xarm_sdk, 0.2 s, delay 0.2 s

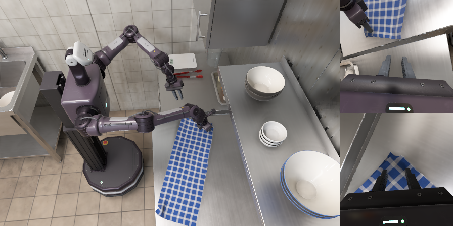R 750 -104 871, 37 21 -91, 49 -87 0, 42. L 584 68 980, 31 -39 -87, -86 28 -43, 25. Camera 463 -913 2172, 3 59 -81, 100 -8 -2
right.set_servo_cartesian([750.1, -103.7, 870.5, 180.0, -24.8, 29.5])
right.set_gripper_position(326)
left.set_servo_cartesian([583.9, 68.1, 979.8, -153.3, -14.3, -115.0])
left.set_gripper_position(196)

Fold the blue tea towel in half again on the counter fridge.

right.set_servo_cartesian([750.0, -103.8, 865.6, 179.9, -24.9, 29.5])
right.set_gripper_position(302)
left.set_servo_cartesian([583.7, 68.2, 979.9, -153.4, -14.3, -115.0])
